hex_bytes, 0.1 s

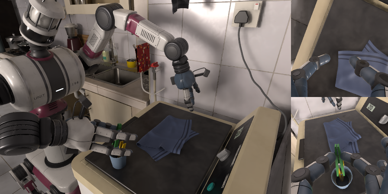R -98 328 430, 71 42 56, 62 0 -79, 6, tips 0 -15 144, 23 78 145, 0 9 146, -23 78 145. L 178 376 659, 30 95 -10, -31 0 -95, 33, tips 0 27 145, 23 -100 131, 0 -24 147, -23 -100 131. Camera 459, -1 46 89, 100 3 0

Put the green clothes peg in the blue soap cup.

7AF7FF825800800800FFF800800800800800800800800800800800800800800800800800800BC8800800800800800800800800800800800800
